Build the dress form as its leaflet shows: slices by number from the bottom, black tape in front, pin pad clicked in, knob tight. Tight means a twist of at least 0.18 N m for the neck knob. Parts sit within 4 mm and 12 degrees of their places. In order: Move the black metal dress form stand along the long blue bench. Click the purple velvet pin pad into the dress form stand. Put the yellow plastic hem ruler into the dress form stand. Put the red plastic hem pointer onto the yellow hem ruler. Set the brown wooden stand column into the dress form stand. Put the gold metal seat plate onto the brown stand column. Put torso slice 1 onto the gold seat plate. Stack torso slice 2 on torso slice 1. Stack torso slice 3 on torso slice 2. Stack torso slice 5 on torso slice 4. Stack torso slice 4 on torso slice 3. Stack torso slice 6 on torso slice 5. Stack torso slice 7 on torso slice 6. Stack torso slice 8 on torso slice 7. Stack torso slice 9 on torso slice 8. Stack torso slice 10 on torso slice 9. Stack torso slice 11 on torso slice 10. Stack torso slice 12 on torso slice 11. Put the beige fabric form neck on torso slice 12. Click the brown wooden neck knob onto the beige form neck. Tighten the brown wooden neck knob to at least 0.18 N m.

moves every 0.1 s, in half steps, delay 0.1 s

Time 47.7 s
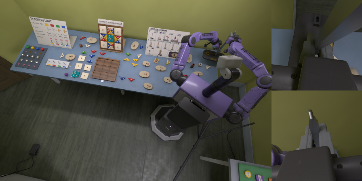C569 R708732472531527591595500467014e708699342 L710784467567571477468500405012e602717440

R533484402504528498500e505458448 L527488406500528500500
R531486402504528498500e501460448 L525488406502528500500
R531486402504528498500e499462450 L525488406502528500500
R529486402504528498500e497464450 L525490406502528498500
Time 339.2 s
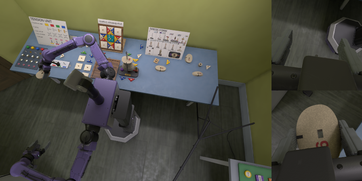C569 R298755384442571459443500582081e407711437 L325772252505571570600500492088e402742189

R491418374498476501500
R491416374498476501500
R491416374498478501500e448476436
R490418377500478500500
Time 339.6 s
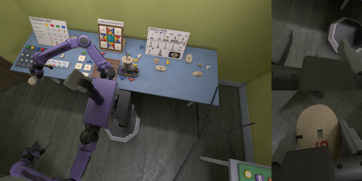C569 R296743365448571452433500574081e400706428 L325772252505571570600500492088e402742189

R490428388500480500500
R492442407500482500500
R496460438
hold
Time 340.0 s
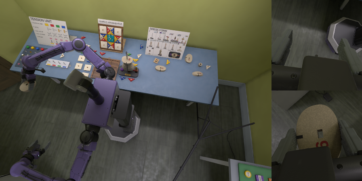C569 R295732347453571447425500566081e393702417 L325772252505571570600500492088e402741189

hold
hold
R500498500498500501500
hold
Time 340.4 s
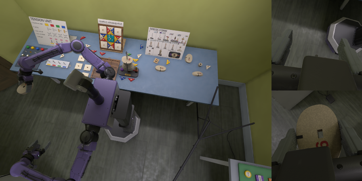C569 R295729343455571446423500564081e392702414 L325772252505571570600500492088e402741189

hold
hold
B494500499
B482500497
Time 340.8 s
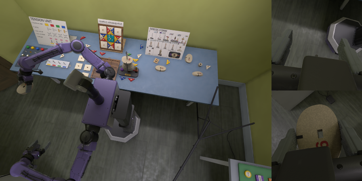C569 R295729343454570445423500564081e392702414 L325772252505571570600500492088e402741189

B468500495
B456500494
B446500492
B438500490
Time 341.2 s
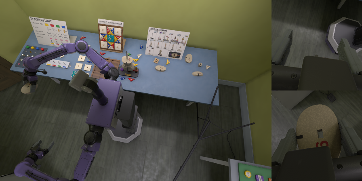C569 R302729343454570446424501565081e403702413 L331773252507571570600500491088e411741188

B433501489
B431501488
B431501488
B434501490
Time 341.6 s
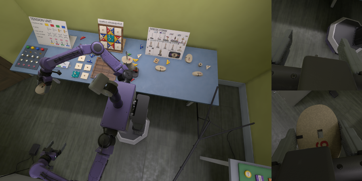C569 R332729343452570447426500567081e432702410 L358773251509571570599500488088e432741184

B439501490
B448500492
B458500494
B471500496
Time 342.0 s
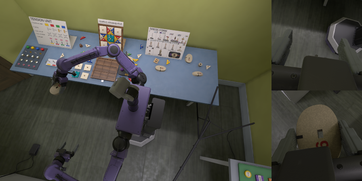C569 R355728341450570449428500569081e459702406 L379772249510571570599501485088e453741180

B484500496
B490500499
B483500500
B470500500
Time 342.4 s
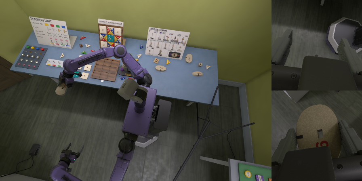C569 R366728340450570449429500570081e468702404 L389772247511571570599501484088e460741179

B465500500
B473500501
B487500499
B497500493
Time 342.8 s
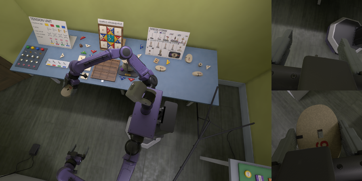C569 R379727337450570449429500570081e479702401 L401772244511571570599501484088e471741176

B499500482
B497500471
R511494503 L508494502 B494500460
B493500451
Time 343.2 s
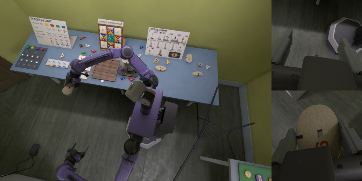C569 R378730343449571451431501573081e484702402 L397773249514571569598500480088e468741178

L505496504 B492500442
B491501435
R494504505 B490501428
B489501423
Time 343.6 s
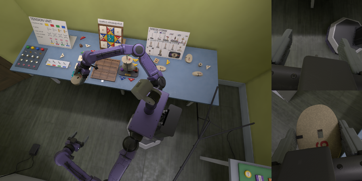C569 R390728361442570458441500581081e504702407 L397772266522571567595501468088e453741187

B488501419
B487501415
B488501413
B488501412
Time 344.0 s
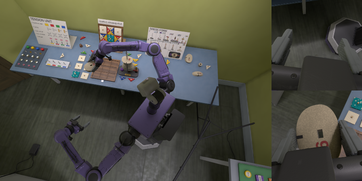C569 R414729392434570474463500593081e533702408 L397772298538571559584500445088e434741206

B488501414
B488501416
L503498499 B489501420
B489501424
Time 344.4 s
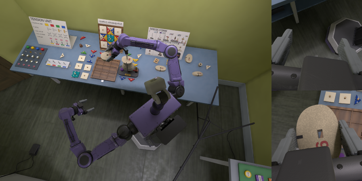C569 R444729415430570490486500599081e564702402 L405773328552571548568500427088e419741229

B490501431
B491501439
L499500498 B493501447
R498500500 B494500456
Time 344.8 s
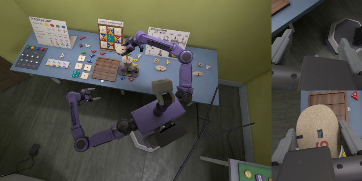C569 R470729427429570503504500600081e587702392 L416772348559571538554500416088e411741251

B495500465
R496500499 B496500476
R496500498 L498500498 B498500486
R494500497 L496500496
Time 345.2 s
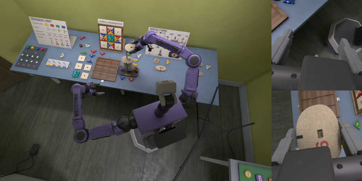C569 R488729433430570512517500599081e599702385 L425772361563571531543500410088e409741263

L496500498
hold
hold
hold
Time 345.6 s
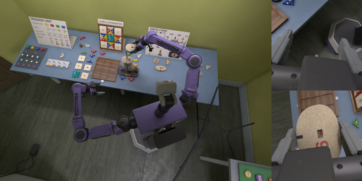C569 R489729433430570512518500598081e599702384 L425772361564571530543500409088e409741263

R484508503
R467516505
R449524505
R443528507
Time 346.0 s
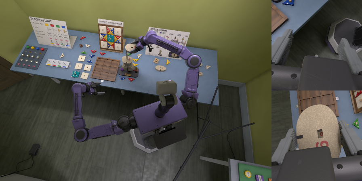C569 R487730433430570512517500598081e597702384 L425772361564571530543500410088e409741263

R443526507
R449524507
R463516505
hold
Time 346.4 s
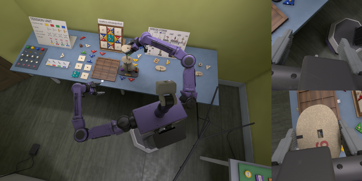C569 R478734434430570512517500598081e589704385 L425772361564571530543500410088e409741263

R492504501
hold
hold
hold
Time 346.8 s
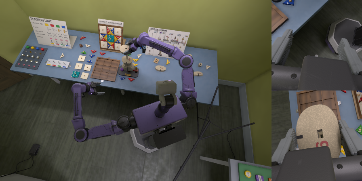C569 R476735434430570512517500598081e586705386 L425772361564571530543500410088e409741263

hold
hold
R502498500
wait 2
R502514500
R502528500
R502540500
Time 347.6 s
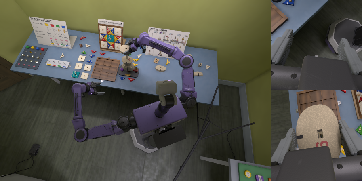C569 R476735434430570512517500598081e587705386 L425772361564571530543500410088e409741263

R502538500
R502528500
hold
hold
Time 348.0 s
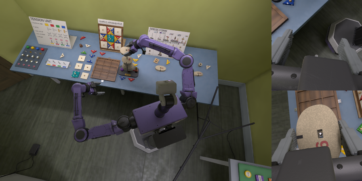C569 R476741435430570512518500598081e588706387 L425772361564571530543500410088e409741263

hold
hold
R500518500
R500534500
R500550500
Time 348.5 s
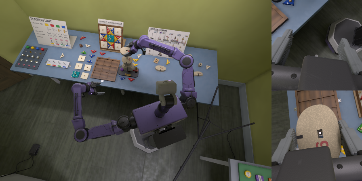C569 R476742434430570512517500598081e588706387 L425772361564571530543500410088e409741263

R500558500
R504578500e505526514
R504588500e505532516
R504598500e504536518
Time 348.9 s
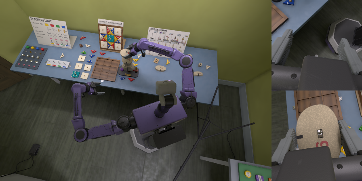C569 R476750435430570512517500598081e588709388 L425772361564571530543500410088e409741263

R502594498e503532514
R504578498
R504560498
R504536498
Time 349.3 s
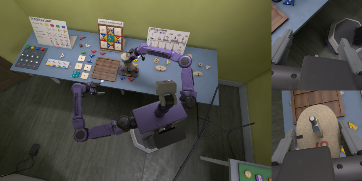C569 R476764434430570512517500598081e589714391 L425772361564571530543500410088e409741263

hold
hold
hold
R504502500500500498514
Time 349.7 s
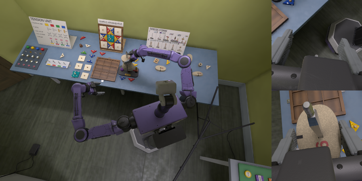C569 R476768434430570512517500598081e589715391 L425772361564571530543500410088e409741263

hold
R504502500
hold
R504498498
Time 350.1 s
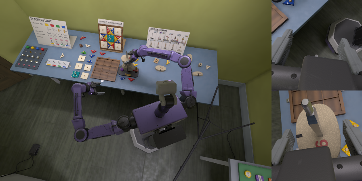C569 R476769434430570512517500598094e589715391 L425772361564571530543500410088e409741263

R527484494
R557468489
R590448484
R612438478
